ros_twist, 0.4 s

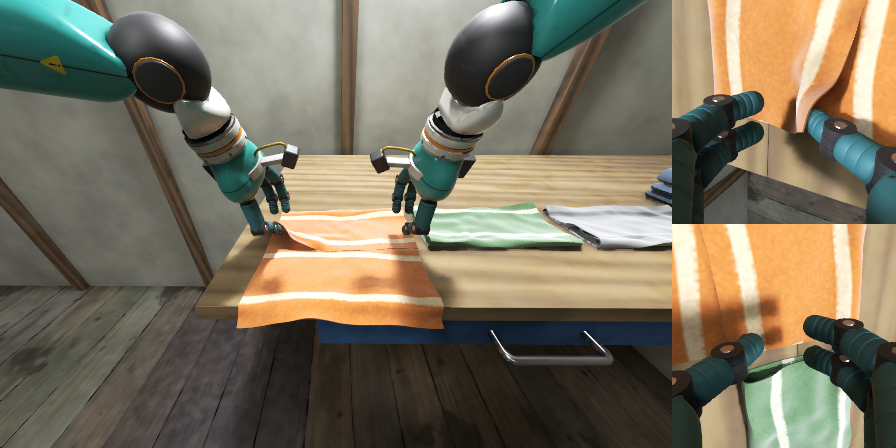R 534 -122 871, 42 5 -91, 91 0 42, 26, tips 0 -22 146, 12 21 147, -12 21 147. L 535 102 870, 41 -21 -89, -91 1 -42, 26, tips 0 22 146, 12 -21 147, -12 -21 147. Base. Head 0 32. Camera 198 0 1066, 85 0 -53, 0 -100 0

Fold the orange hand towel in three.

right_twist: {linear: {x: 0.000, y: 0.000, z: 0.003}, angular: {x: 0.00, y: 0.00, z: 0.00}}
right_gripper: {position: 0.026}
right_thumb: {thumb_x: 0.000, thumb_y: 0.000, thumb_z: 0.000}
right_index: {index_x: 0.000, index_y: 0.000, index_z: 0.000}
right_middle: {middle_x: 0.000, middle_y: 0.000, middle_z: 0.000}
left_twist: {linear: {x: -0.002, y: 0.000, z: 0.003}, angular: {x: 0.00, y: 0.00, z: 0.00}}
left_gripper: {position: 0.026}
left_thumb: {thumb_x: 0.000, thumb_y: 0.000, thumb_z: 0.000}
left_index: {index_x: 0.000, index_y: 0.000, index_z: 0.000}
left_middle: {middle_x: 0.000, middle_y: 0.000, middle_z: 0.000}
cmd_vel: {linear: {x: 0.000, y: 0.000}, angular: {z: 0.000}}
head: {pan: 0.00, tilt: 0.00}
